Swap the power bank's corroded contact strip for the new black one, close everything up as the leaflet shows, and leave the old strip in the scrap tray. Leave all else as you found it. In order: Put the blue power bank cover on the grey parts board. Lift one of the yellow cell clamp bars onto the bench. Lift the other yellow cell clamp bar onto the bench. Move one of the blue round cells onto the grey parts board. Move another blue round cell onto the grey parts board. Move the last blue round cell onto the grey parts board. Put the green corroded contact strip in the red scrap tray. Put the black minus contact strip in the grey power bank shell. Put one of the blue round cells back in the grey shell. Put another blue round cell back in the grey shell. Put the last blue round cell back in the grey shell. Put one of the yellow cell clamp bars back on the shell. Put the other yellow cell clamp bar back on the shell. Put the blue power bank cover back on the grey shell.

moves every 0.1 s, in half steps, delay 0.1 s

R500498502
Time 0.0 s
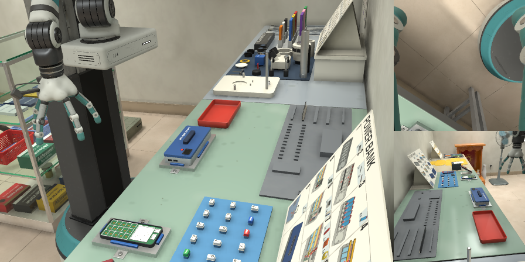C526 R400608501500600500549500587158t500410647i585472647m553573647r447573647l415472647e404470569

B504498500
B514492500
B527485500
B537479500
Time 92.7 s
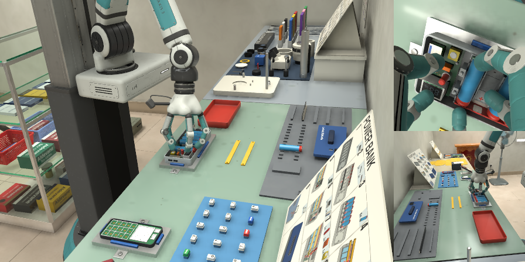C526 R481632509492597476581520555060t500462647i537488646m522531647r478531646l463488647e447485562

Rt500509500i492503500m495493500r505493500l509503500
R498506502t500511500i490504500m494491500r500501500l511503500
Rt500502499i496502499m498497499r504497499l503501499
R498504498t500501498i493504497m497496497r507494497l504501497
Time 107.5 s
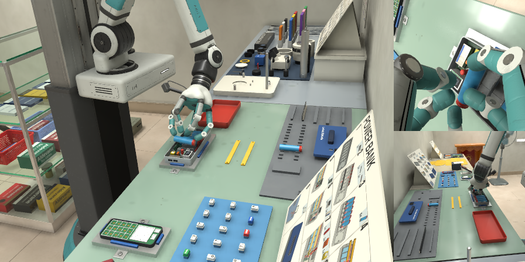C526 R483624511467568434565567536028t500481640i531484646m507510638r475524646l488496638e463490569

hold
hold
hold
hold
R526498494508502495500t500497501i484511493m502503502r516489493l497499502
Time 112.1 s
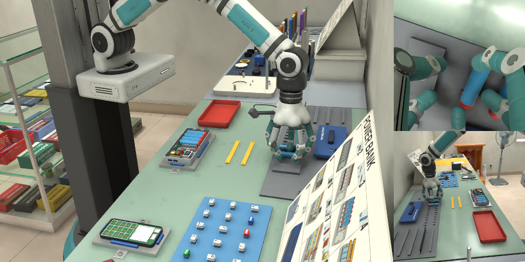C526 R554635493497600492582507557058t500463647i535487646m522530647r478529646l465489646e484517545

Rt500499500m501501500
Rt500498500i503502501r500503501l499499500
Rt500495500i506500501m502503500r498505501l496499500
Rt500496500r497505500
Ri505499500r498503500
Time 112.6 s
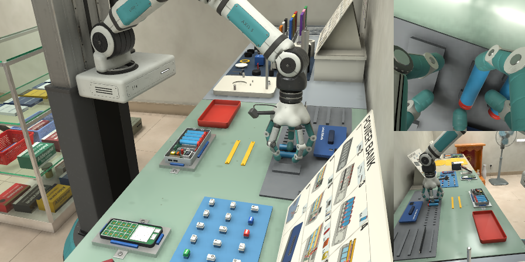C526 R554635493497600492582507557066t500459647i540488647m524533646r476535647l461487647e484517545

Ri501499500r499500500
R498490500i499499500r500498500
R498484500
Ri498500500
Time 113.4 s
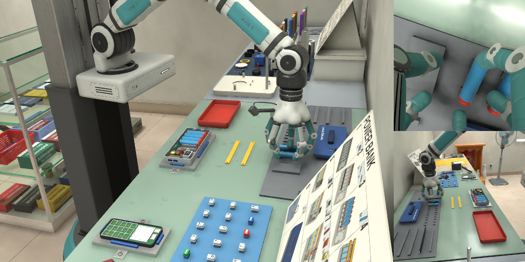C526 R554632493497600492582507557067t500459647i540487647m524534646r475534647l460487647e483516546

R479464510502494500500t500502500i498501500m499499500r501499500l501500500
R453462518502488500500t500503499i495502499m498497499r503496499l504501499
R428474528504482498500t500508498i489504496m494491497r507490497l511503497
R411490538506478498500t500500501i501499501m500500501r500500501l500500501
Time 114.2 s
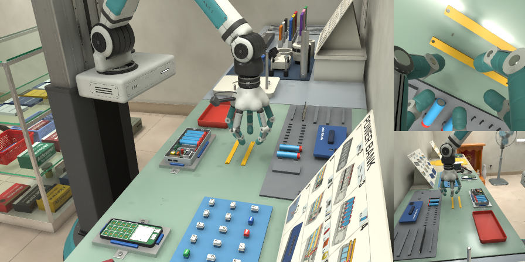C526 R524626507501600498563501577060t500462647i537488647m522531647r478531647l464488647e463495554

R403500544508476499500
R405502542508476499500
R407502540506476499500
R407500538506476499500
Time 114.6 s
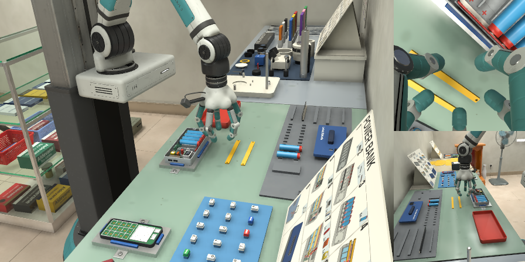C526 R503627516503600504547496588061t500461647i537488647m522531647r477531647l464488647e451488560

R417500535506480499500
R430500530506484499500
R450506520504486500500
R469512513502490500500
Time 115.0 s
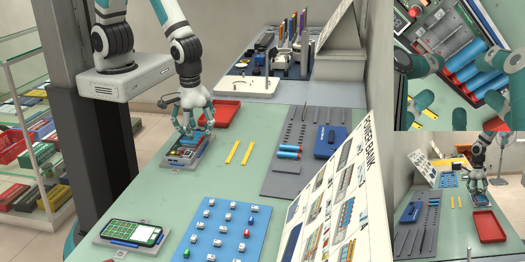C526 R487628523503600508534492594061t500461647i537488647m522531647r477531647l464488647e444484564

R485510507502494500500
hold
hold
hold
R500506500
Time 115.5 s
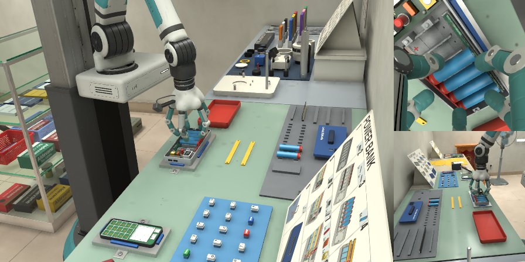C526 R486629524503600508532491594061t500461647i537488647m522531647r477531647l464488647e443484563

R500514502
R500514502
R498510502
R498506500
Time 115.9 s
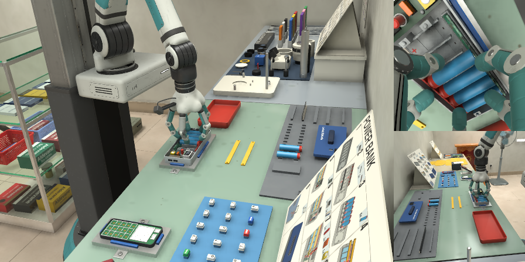C526 R486632524503600509532491594061t500461647i537488647m522531647r477531647l464488647e445485561

R500504500
R500504502
R500506502t500502500i499500500m499498500r501498500l502501500
Rt500505500i496501500m497496500r503495500l505502500
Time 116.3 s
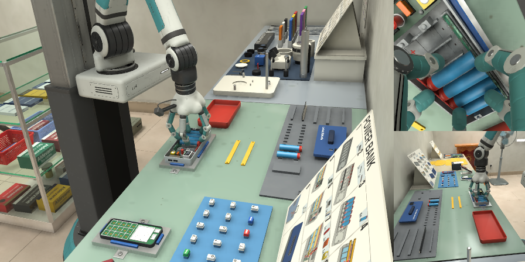C526 R486632524503600508532491594060t500462647i536489646m522531647r477531647l465488646e446485561

R498504500t500508500i493502501m495493500r505493500l507503501
R498504498t500510500i490503501m494491500r507491500l499500500
R496504498t500501499i497500499m498497498r502497498l504501498
R498506500t500506496i487503494m494491494r507491494l514503494
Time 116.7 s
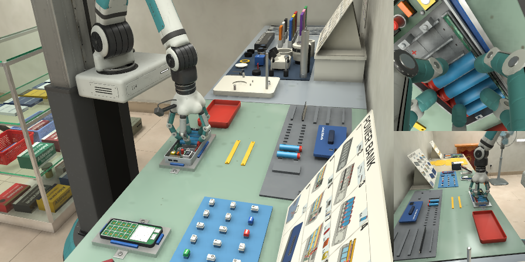C526 R486632524503600508533491594042t500471646i534491647m517523647r483523647l465490647e446486561

R500506502t500512493i477506488m488484488r512484488l527507488
Rt500518490i469508483m485479485r515479485l533509483
Rt500513493m489485490r511485489l533508483
Rt500506497i468507484m495494496r505494496
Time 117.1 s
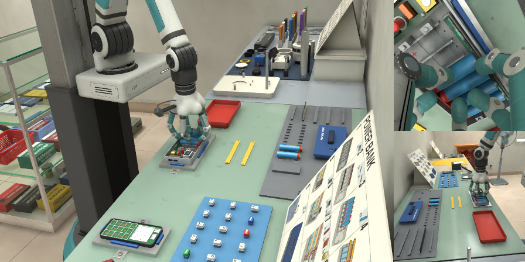C526 R486633523503600508533492594004t500486637i536492646m506505634r494505634l466492646e446486560

R498504504t500500501m497500500r503500500
hold
Rr503500500
R499504506498500502500t500497501i472505487m499503501r501502501l529505486
R499504508485500507500t500498501i471505487m499502501l530505486
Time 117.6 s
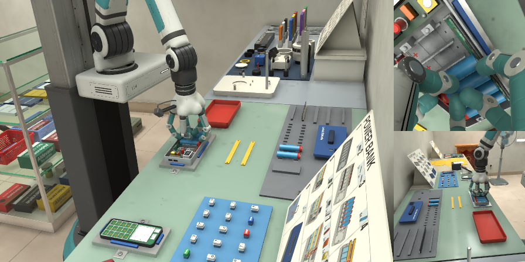C526 R486633523501600505533495594006t500485638i536493646m507506636r493506636l466493646e446486561

R499504510473500510500t500500499i468506485m497500499r503500499l532506484
R499504510469500511500t500502499i468505484m497498498r504498497l532506483
R499504510471500511500i468505484l533506483
R499504508471500512500l533505483
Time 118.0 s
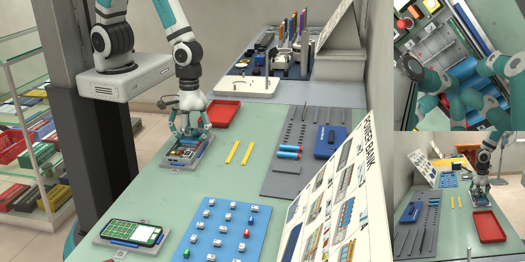C526 R486633524494598482532519593004t500486637i535494646m507505635r494506635l466494646e447484567

R499504506469500513500r503499498
R499502506477500508500
Rr503499499
hold
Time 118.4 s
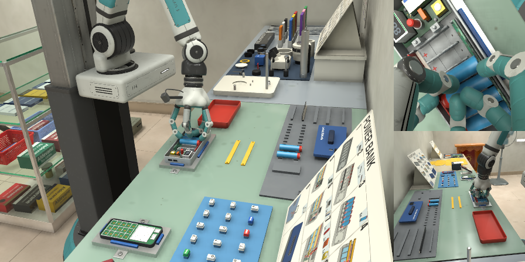C526 R486633525489595469531532589004t500486637i535495646m507505635r494505635l466494646e450485569

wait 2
Rr503499498
R498502500496500502500
R498502502484500505500
R498504504473500510500
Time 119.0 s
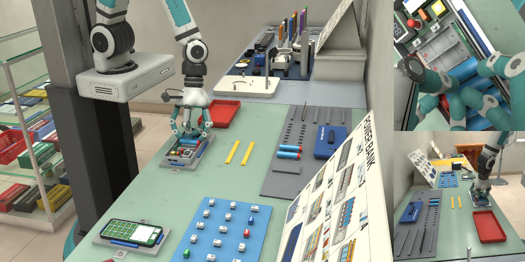C526 R486633524488594467531535588004t500486637i536495646m507505635r494505635l466495646e452485570

R498504504471500511500
R498504504473500508500
R498502502475500508500
R500500502477500508500
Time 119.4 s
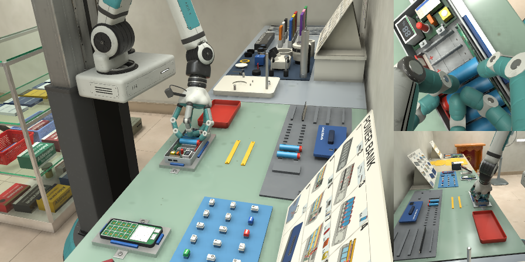C526 R486634525482584448527555579003t500486637i535496646m507504635r494504635l466495646e460488572

R500498502481500508500
R498498502481500508500m497502500r502502500
R498498500480500506500
R498498500484500505500
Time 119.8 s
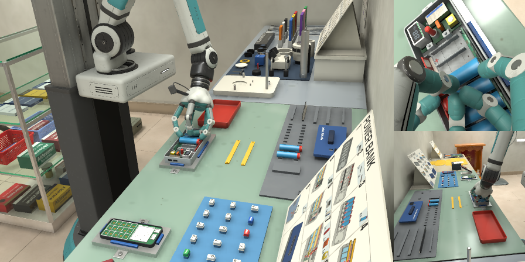C526 R486633525478574436524567570002t500486637i536496646m507503634r494503634l466496646e467491574

R498498500490500503500
hold
hold
Rr503501500
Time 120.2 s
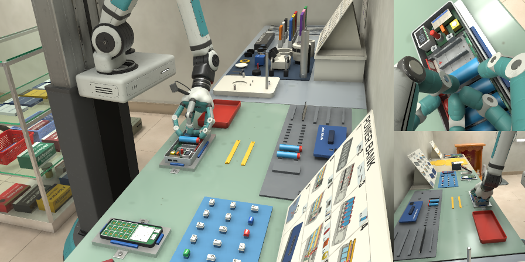C526 R486632525477570432523572566003t500486637i536496646m506503634r494504634l466496646e469492575

hold
R498500498500500502500t500499501i469502486m498502501r502502501l531502485
R498498498501500508500t500497502i471501487m499504502r501504502l529501486
R500496498501500514500t500496502i473501488m500505502r500505502l528501487
R500496498504500518500i474500489m500505502r500505502l526501488
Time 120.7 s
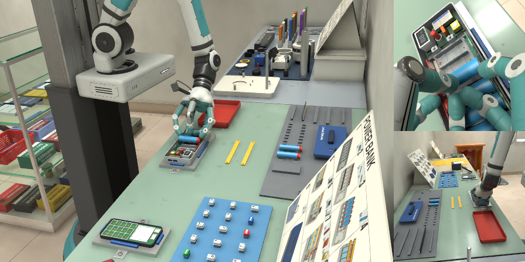C526 R486632525473569433519572566006t500484639i536496646m507506636r493505635l466496646e470493575

R500496498506500518500t500498501i475500489r500505502l526501489
R502492498509500515500t500498501i475500490m500502501r499505503l525501489
R502488496515502509500i476500490r499505503
R498480494522504496500r499504502l524500489
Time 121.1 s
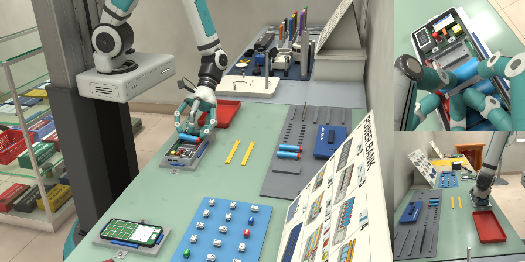C526 R487630525465572440513567573013t500481640i536495646m507510638r492509638l466496646e469493574

R493474493525504484500m500501500l524500489
R496482496517502485500i477501490l524500490
R498492498m500501501
Ri477500491
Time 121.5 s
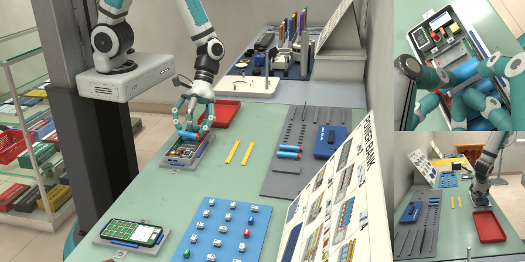C526 R486627524471580448519558579014t500481640i536495646m507510638r492510638l466495646e459487573

hold
R498500500
hold
hold
Rt500499500
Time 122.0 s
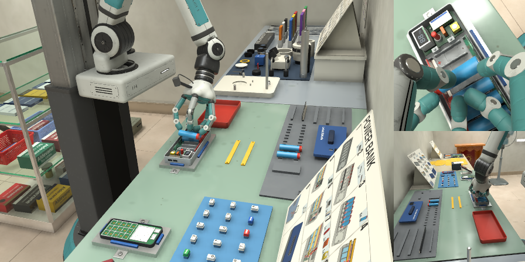C526 R487627524471580448519558579015t500480640i536495646m508511639r492511638l466495646e459487573

hold
Ri478501491m501501500r500501500l522501490
R516492497506502498500t500493504i487498496m506507504r495508505l513499496
R540482495512502495500i488497496m506508504l513498496
R564482493515502491500t500494503i488498496
R580488495519502488500r498503501
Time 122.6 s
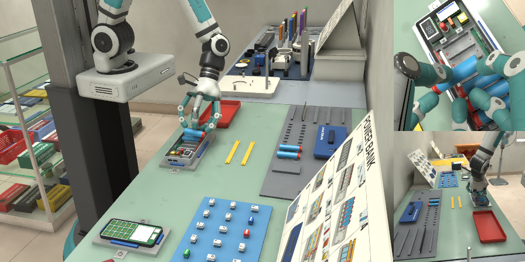C526 R498625524474586456523550584031t500473644i536492646m513518642r487518643l466492646e459487572

R588496495521500488500r499501500
R591500488521500488500t500500499
R591500488521502486500m499500500
R592496490521502486500
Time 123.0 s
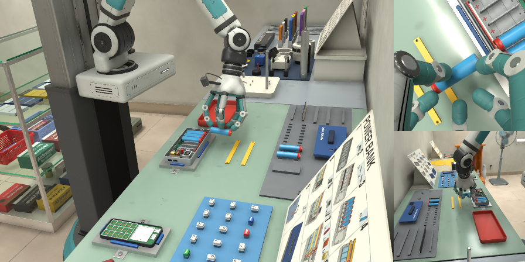C526 R519625523482594471527533590032t500473643i536492646m513519642r487518643l467492646e465491568

R591496488521502486500
R593498486523502486500
R593500486523502486500
R591498488521502486500
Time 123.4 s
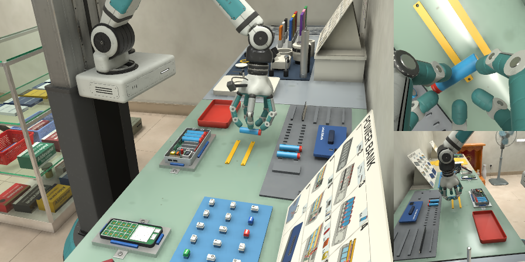C526 R541625521490599488531515594032t500473643i536492646m513518642r487518643l467492646e473498563

R585498489521502486500m501500500
R579500489521502486500
R569506490517502487500
R555514491515502489500
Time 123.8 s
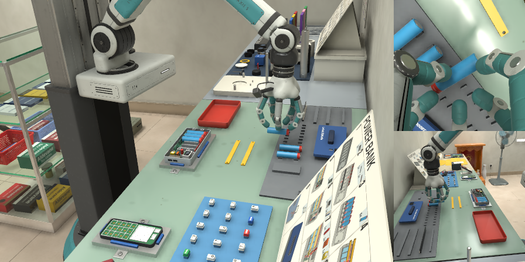C526 R558626519499600502533498594032t500473643i536492646m513518642r487518643l467492646e481507557

R536524493513502491500
R518530496509500493500
R506520499506500496500
R500506500
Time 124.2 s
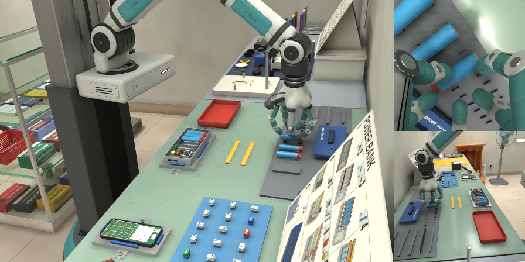C526 R563631519503600509533491594032t500473643i536492646m513518642r487518643l467492646e485513553

hold
hold
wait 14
R498504500
R500510502
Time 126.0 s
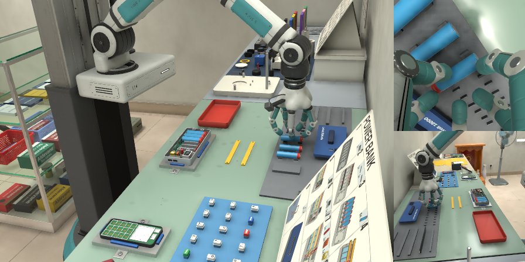C526 R562632519503600509533491594032t500473643i536492646m513518642r487518643l467492646e485513553

R500510502
R500508500
R500504500
R498500500
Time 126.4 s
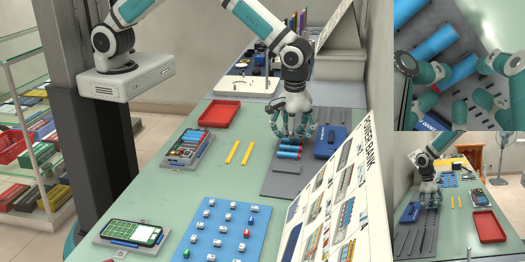C526 R563634519503600509533491594032t500473643i536492646m513518642r487518643l467492646e486515553

Rt500498501i490500497m502503501r498503501l509500497
R498498500t500493503i496498499m506508503r494508503l502498499
Rt500490503i499497500m508512504r491512504l498497500
Rt500491502i500497500m507510503l497497500
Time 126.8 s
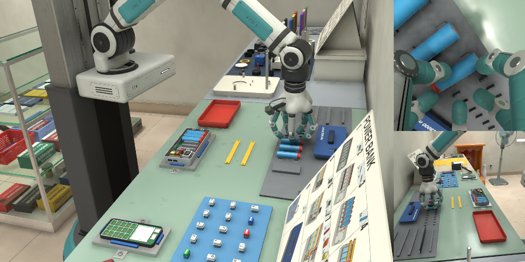C526 R563634519503600509533491594042t500469645i536491647m516523644r484523644l466491646e486514553

R498498500i500497500l497497500
Rl498498500
Rt500496500i503498500m503504500r497504500l496498500
Rt500496500i504499500
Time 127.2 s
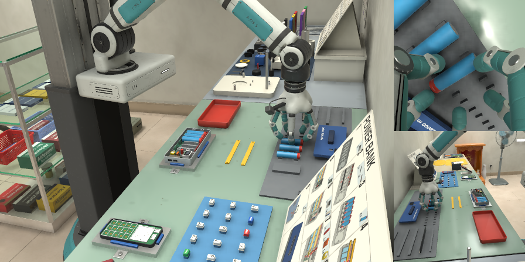C526 R563634519503600509533491594060t500462646i536488647m522531646r478531647l463488646e486514553

hold
hold
R498492500
R498486500
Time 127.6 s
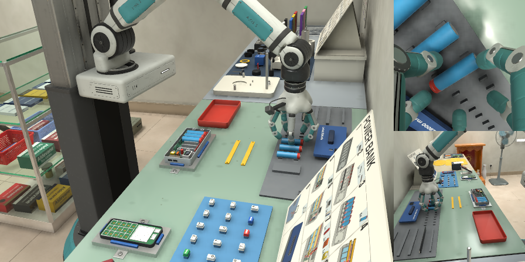C526 R563634519503600509533491594067t500458646i540487647m524534646r476534647l460487647e486514553

hold
hold
hold
hold
R498486500t500501500i498500500m500499500r501498500l501501500
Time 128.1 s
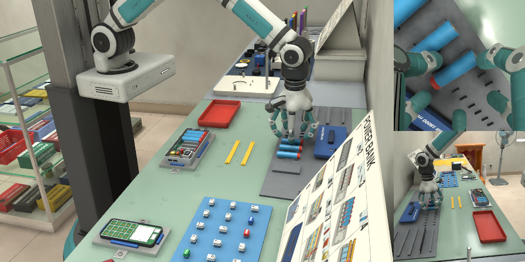C526 R563633519503600509533491594067t500458646i540487647m524534646r476534647l460487647e486514553

R494474501i497501499m499498500r502497499l503501499
R472468504498506500500t500509498i487504496m493490497r508489496l513504496
R448466506498512500500t500502500i498501500m499499500r501499500l502501500
R423474513496518502500t500505499i493502499m496494499r505494499l507502499
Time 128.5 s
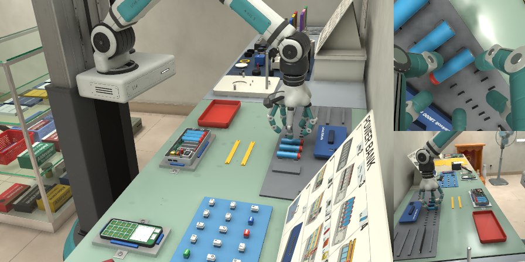C526 R557627520503600507538492592053t500464645i532489645m521528645r480527645l468489644e480507555

R405490518494522502500t500497501i505498502m502504502r497504502l495499502
R397498521494524502500t500498501i504499501
R393498521496524502500
R393496521496524502500
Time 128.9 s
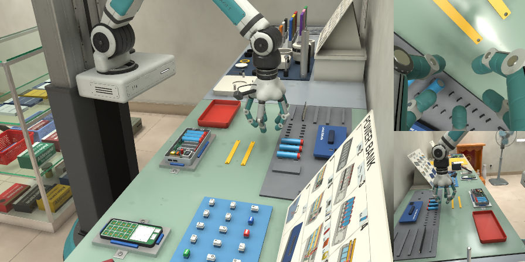C526 R538626524503600503552496586059t500462646i536488646m522531647r478530646l464489646e467495560

R393496519494524504500r499501500
R395498517494524504500
R399500517496524502500
R401498516496524502500
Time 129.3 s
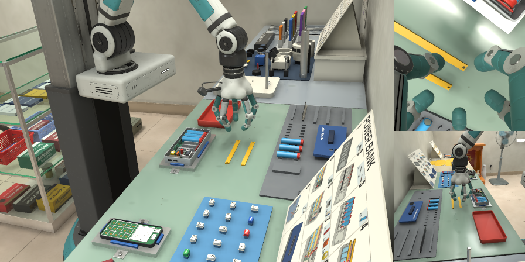C526 R515626528501600499567500574061t500461647i537488646m522532647r477531646l463488646e454487566

R407496518496524504500
R417496519496520504500
R429502516496516502500
R447510513496512502500
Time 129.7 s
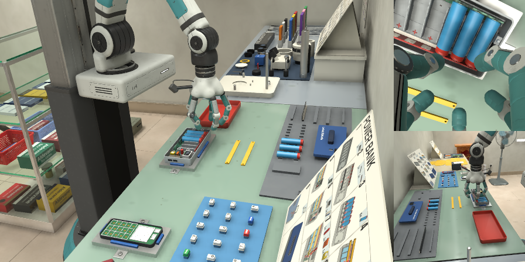C526 R494625532499600495579503561061t500461647i537488646m522532647r477531646l463488646e444482571

R464516507498510502500
R480510504
R494502501
hold
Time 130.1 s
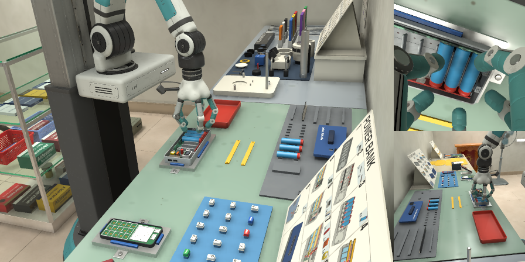C526 R489628533498600495582504557061t500461647i537488646m522532647r477531646l463488646e443482571

hold
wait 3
R500500500
hold
hold
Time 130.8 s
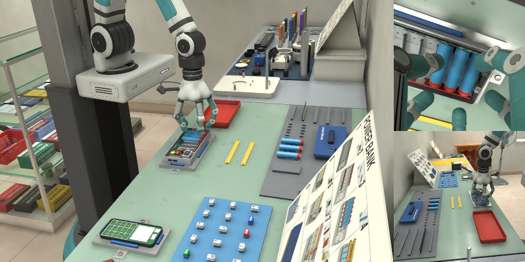C526 R489628533498600495582505557061t500461647i537488646m522532647r477531646l463488646e443482571

hold
R498508498
R496518498
R496518500
R498512502
